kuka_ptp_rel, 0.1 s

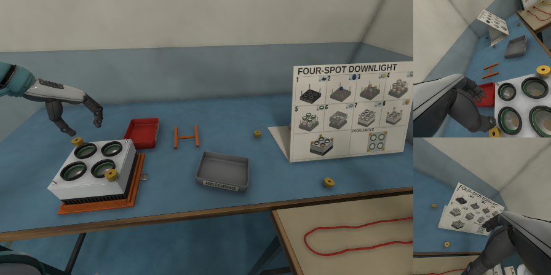R joints 134 41 -78 101 86 -98 59, 536 -179 335, 0 0 -100, 100 0 0, 96, tips 15 -12 123, 21 106 124, 4 106 125. L joints 74 121 -58 115 122 -55 -28, 370 496 159, -1 0 -100, -93 36 1, 45, tips 15 -17 124, 21 -77 126, 4 -77 125. Torso joints 179. Base. Camera 201 39 438, 67 35 -66, 46 -89 0

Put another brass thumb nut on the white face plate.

R: PTP_REL {A1 -0.10, A2 0.10, A3 0.00, A4 0.26, A5 -0.04, A6 0.05, A7 0.16}
L: PTP_REL {A1 -2.57, A2 -2.21, A3 4.62, A4 1.94, A5 -2.87, A6 0.01, A7 6.10}
L: GRIP(45.6)
